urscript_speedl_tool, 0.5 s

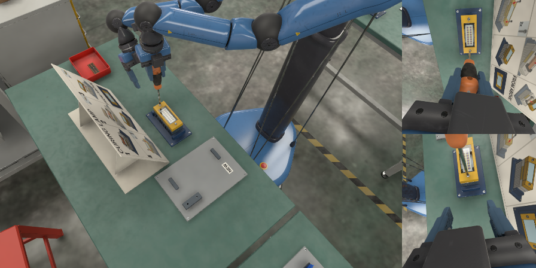R -165 872 705, 37 82 -44, -76 0 -65, 68. L -108 746 630, 1 100 0, -91 1 -42, 31. Base. Camera 1824, 5 88 48, 100 -5 0

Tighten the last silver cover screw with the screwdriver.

speedl(in_tool([0.000, 0.000, 0.000, 0.00, 0.00, 0.00]), a=5) # right
rq_move(71) # right
speedl(in_tool([0.000, -0.001, 0.010, 0.00, 0.00, 0.00]), a=5) # left
rq_move(254) # left
set_base([0.000, 0.000, 0.000])
